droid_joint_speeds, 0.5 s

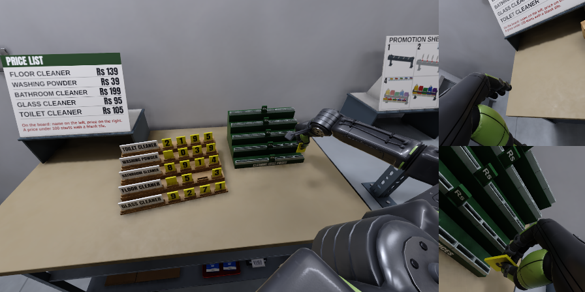R joints 112 107 -117 102 46 -58 31, 347 -660 105, -10 -32 -94, 89 -46 6, 1, tips 15 38 124, 24 54 126, 7 53 125, -10 43 56, -22 42 51. L joints 97 63 -61 115 79 -97 48, 450 275 335, 0 0 -100, -100 0 0, 96, tips 15 12 123, 21 -106 124, 4 -106 125, -13 -107 122, -28 -104 102. Torso joints 411. Base. Head -36 40. Camera 90 -51 569, 62 -45 -64, -59 -81 0

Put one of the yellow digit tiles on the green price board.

[-0.02, 0.00, -0.03, -0.02, 0.01, 0.08, -0.01, 1.00, 0.000, 0.000, 0.000, 0.000, 0.000, 0.000, 0.000, 0.000, 0.000, 0.000, 0.000, 0.000, 0.000, 0.000, 0.000, 0.00, 0.00, 0.00, 0.00, 0.00, 0.00, 0.00, 0.00, 0.000, 0.000, 0.000, 0.000, 0.000, 0.000, 0.000, 0.000, 0.000, 0.000, 0.000, 0.000, 0.000, 0.000, 0.000, 0.000, 0.000, 0.000, 0.000, 0.00, 0.00]
